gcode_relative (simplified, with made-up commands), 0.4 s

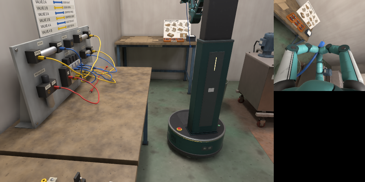R 605 -28 1324, 88 -41 -25, -25 -84 48, 2, tips 0 -12 137, 6 3 134, -9 5 137. Base. Camera -1447 740 1290, 90 -11 -42, -12 -99 -2

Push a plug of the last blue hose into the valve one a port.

G91 G1 X-0.6 Y-1.8 Z1.8 A0.0 B0.0 C0.0 S0.0
